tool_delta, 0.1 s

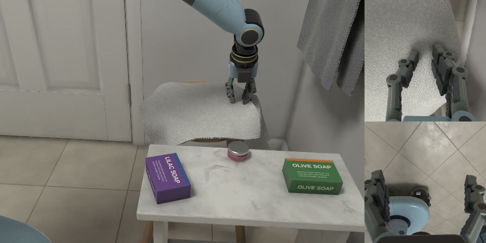R -260 360 -218, -1 100 1, -73 0 -68, 104. L 175 488 849, 7 97 25, 100 -6 -3, 22. Camera 955, 2 56 83, 100 -4 0

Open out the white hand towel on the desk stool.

R500500500 L500500500500500500501
